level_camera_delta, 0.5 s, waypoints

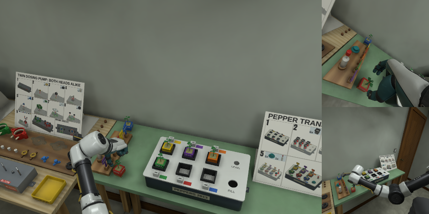R -238 889 778, 0 100 0, 45 0 89, 54, tips 15 12 124, 24 81 125, 7 81 126, -10 40 66, -22 39 60. Base. Camera 997, -3 63 78, 100 6 0

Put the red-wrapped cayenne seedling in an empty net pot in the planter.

R501564501500499500500t500499500i500499500l500500500
